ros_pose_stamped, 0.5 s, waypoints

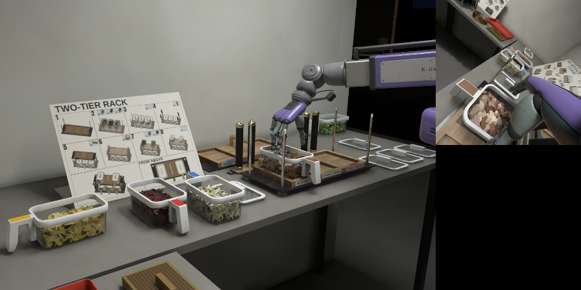R 312 514 926, 0 -1 -100, -40 92 -1, 93, tips 16 -11 122, 23 104 119, 6 107 122, -11 42 99, -23 55 99. Base. Camera -870 999 1274, 94 -21 -27, -21 -98 0
pose: {position: {x: 0.3123, y: 0.5142, z: 0.9261}, orientation: {x: -0.205, y: 0.979, z: -0.005, w: 0.001}}
gripper: {position: 0.0931}
thumb: {thumb_x: 0.0163, thumb_y: -0.0113, thumb_z: 0.1217}
index: {index_x: 0.0233, index_y: 0.1044, index_z: 0.1188}
middle: {middle_x: 0.0061, middle_y: 0.1066, middle_z: 0.1224}
ring: {ring_x: -0.0107, ring_y: 0.0419, ring_z: 0.0991}
little: {little_x: -0.0233, little_y: 0.0547, little_z: 0.0986}
base: {forward: 0.0000, left: 0.0000, turn_left: 0.000}

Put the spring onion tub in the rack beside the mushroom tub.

pose: {position: {x: 0.3141, y: 0.5139, z: 0.9382}, orientation: {x: -0.180, y: 0.984, z: -0.004, w: -0.003}}
gripper: {position: 0.0903}
thumb: {thumb_x: 0.0147, thumb_y: -0.0032, thumb_z: 0.1217}
index: {index_x: 0.0240, index_y: 0.0987, index_z: 0.1201}
middle: {middle_x: 0.0066, middle_y: 0.0992, middle_z: 0.1227}
ring: {ring_x: -0.0083, ring_y: 0.0314, ring_z: 0.0778}
little: {little_x: -0.0180, little_y: 0.0320, little_z: 0.0703}
base: {forward: 0.0002, left: 0.0000, turn_left: 0.000}
